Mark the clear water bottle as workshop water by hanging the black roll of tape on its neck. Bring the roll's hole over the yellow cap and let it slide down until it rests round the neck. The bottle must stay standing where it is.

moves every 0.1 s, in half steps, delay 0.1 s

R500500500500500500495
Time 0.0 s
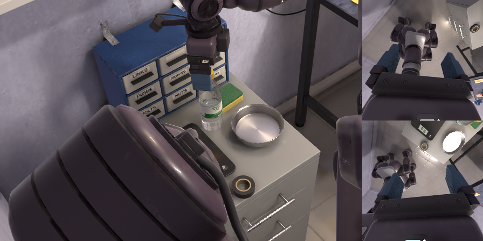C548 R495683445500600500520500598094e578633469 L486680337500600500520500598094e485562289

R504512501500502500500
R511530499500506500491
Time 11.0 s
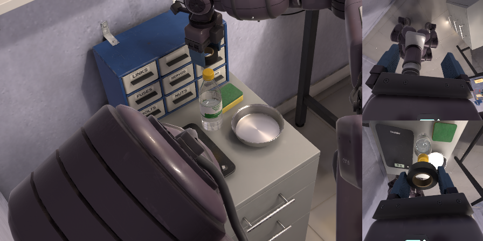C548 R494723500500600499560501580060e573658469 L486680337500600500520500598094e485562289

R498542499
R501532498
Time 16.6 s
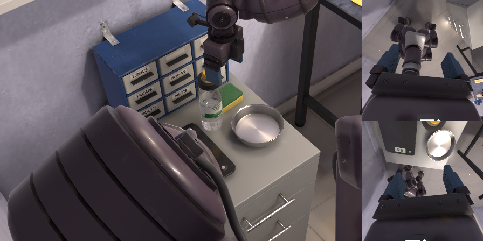C548 R505717479500600500560500580083e587645468 L486680337500600500520500598094e485562289

hold
hold
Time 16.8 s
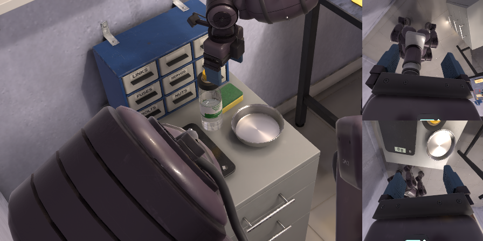C548 R505717479500600500560500580083e587645468 L486680337500600500520500598094e485562289

hold
hold
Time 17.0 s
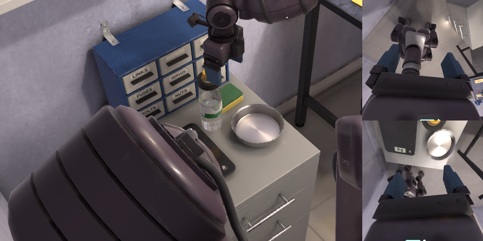C548 R505717479500600500560500580083e587645468 L486680337500600500520500598094e485562289

hold
hold
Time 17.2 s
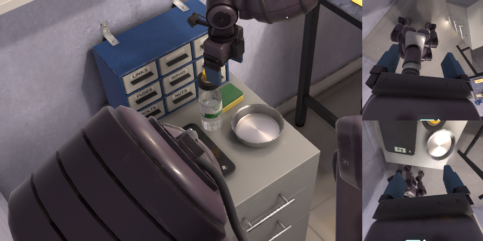C548 R505717479500600500560500580083e587645468 L486680337500600500520500598094e485562289

hold
hold
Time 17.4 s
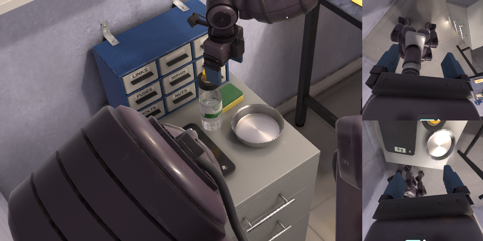C548 R505717479500600500560500580083e587645468 L486680337500600500520500598094e485562289

hold
hold
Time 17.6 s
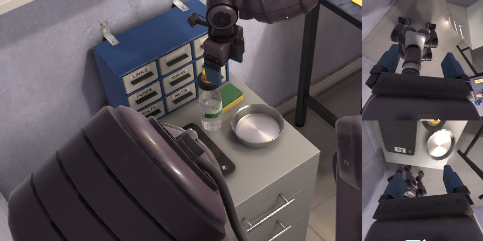C548 R505717479500600500560500580083e587645468 L486680337500600500520500598094e485562289

hold
hold
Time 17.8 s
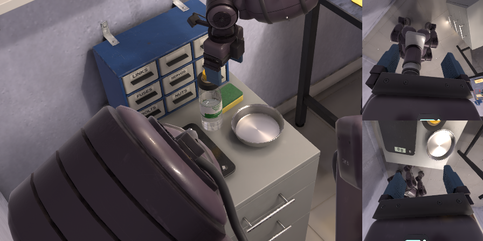C548 R505717479500600500560500580083e587645468 L486680337500600500520500598094e485562289

done
